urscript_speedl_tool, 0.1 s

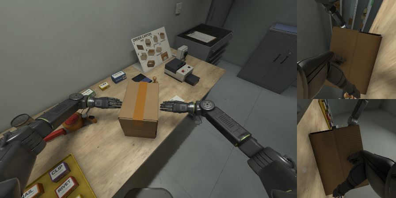R 116 553 405, -54 67 51, -84 -47 -27, 81, tips 12 -10 103, 17 89 104, 3 90 105, -10 91 102, -23 88 85. L -199 556 429, 61 67 43, -79 47 39, 81, tips 12 10 103, 18 -88 105, 3 -90 105, -11 -90 103, -23 -88 86. Base. Head 0 49. Camera 1538, 0 75 66, 100 0 0

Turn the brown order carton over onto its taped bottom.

speedl(in_tool([0.005, 0.033, 0.028, 0.00, 0.00, 0.00]), a=5) # right
rq_move(0) # right
set_thumb([0.000, 0.000, 0.000]) # right
set_index([0.000, 0.000, 0.000]) # right
set_middle([0.000, 0.000, 0.000]) # right
set_ring([0.000, 0.000, 0.000]) # right
set_little([0.000, 0.000, 0.000]) # right
speedl(in_tool([-0.002, -0.038, 0.030, 0.03, 0.00, -0.01]), a=5) # left
rq_move(0) # left
set_thumb([0.000, 0.000, 0.000]) # left
set_index([0.000, 0.000, 0.000]) # left
set_middle([0.000, 0.000, 0.000]) # left
set_ring([0.000, 0.000, 0.000]) # left
set_little([0.000, 0.000, 0.000]) # left
set_base([0.000, 0.000, 0.00])
set_head([0.00, 0.00])
